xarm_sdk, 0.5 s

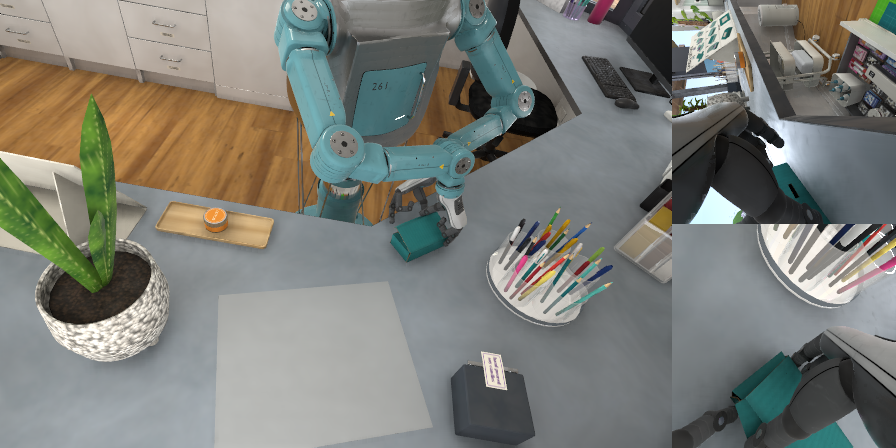R 430 13 47, -36 -10 -93, 89 24 -38, 58, tips 15 -2 126, 15 99 125, 6 44 70. L 362 -18 21, 70 -32 -65, 41 91 0, 54, tips 15 0 124, 15 -94 125, 6 -44 74. Base. Camera 851 -627 773, -54 40 -74, 48 87 12
right.set_servo_cartesian([430.3, 13.0, 47.4, -157.9, 0.0, 105.0])
right.set_gripper_position(517)
right.move_thumb(14.9, -1.9, 125.8)
right.move_index(14.6, 99.5, 125.4)
right.move_middle(6.3, 43.6, 69.6)
left.set_servo_cartesian([362.2, -17.6, 20.8, -179.6, 49.8, 156.1])
left.set_gripper_position(478)
left.move_thumb(15.5, 0.1, 124.5)
left.move_index(15.3, -94.3, 125.3)
left.move_middle(6.4, -43.6, 74.2)
base.move(0.0, 0.0, 0.0)

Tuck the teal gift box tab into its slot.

right.set_servo_cartesian([424.5, 11.8, 37.8, -168.2, 0.1, 105.1])
right.set_gripper_position(376)
right.move_thumb(14.0, 1.2, 125.7)
right.move_index(15.7, 92.3, 127.4)
right.move_middle(6.3, 43.6, 69.2)
left.set_servo_cartesian([364.7, -17.3, 19.6, -179.7, 49.7, 156.0])
left.set_gripper_position(494)
left.move_thumb(14.3, 1.3, 124.4)
left.move_middle(6.4, -43.6, 74.3)
base.move(0.2, 0.1, 0.0)
